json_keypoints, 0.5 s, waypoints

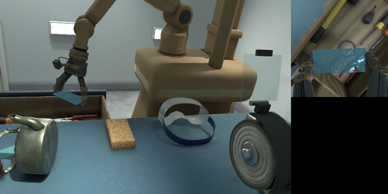R 457 147 169, 21 21 -96, 68 -73 -1, 103, tips 0 -60 122, 10 58 123, -10 57 124. Camera 470 925 564, -30 -85 -44, -95 27 12
{"arm": {"points": [431.8, 122.3, 283.2, 415.4, 192.3, 169.2, 498.9, 101.8, 168.1], "thumb": [0.0, -60.1, 122.4], "index": [9.7, 57.5, 123.5], "middle": [-9.7, 57.3, 123.6]}}

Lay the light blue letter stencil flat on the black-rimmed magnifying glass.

{"arm": {"points": [444.6, 97.8, 186.7, 443.0, 163.5, 72.6, 506.5, 75.7, 72.6], "thumb": [0.0, -52.3, 124.6], "index": [9.7, 51.8, 124.7], "middle": [-9.7, 51.0, 125.4]}}
